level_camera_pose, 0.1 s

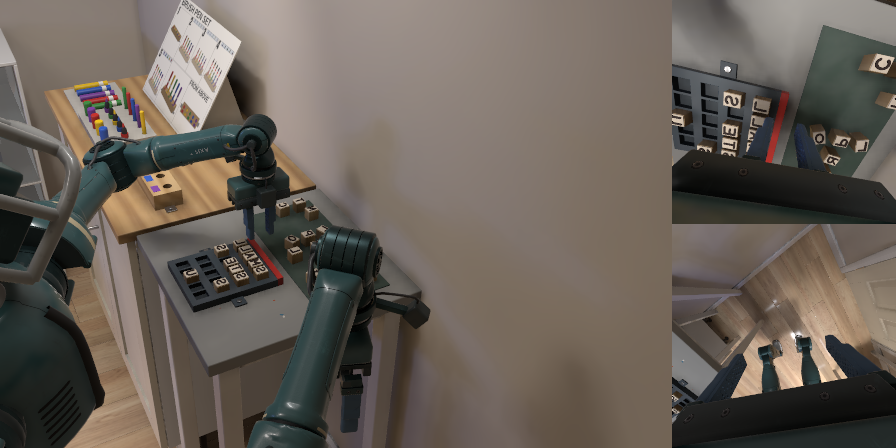R 30 668 613, 0 100 0, 14 0 -99, 110. L -124 781 1120, 0 100 -1, 87 1 49, 31. Base. Camera 837, 2 56 83, 100 -3 0
R508667403500600500514500401110 L469695530500600499587501549031 B500500500

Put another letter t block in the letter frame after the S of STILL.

L475696542500600500587500549031
